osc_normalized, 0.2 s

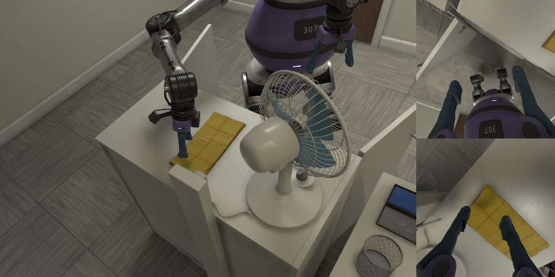R 576 -514 885, 7 -15 -99, -97 23 -11, 60. L 492 -63 1017, 0 0 -100, 0 -100 0, 100. Camera 1214 -429 1617, -66 -1 -75, 12 98 -13

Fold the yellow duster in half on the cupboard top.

[-0.094, 0.095, 0.085, -0.083, 0.011, 0.359, -0.32, 0.000, -0.001, 0.000, 0.000, 0.000, 0.000, -1.00]
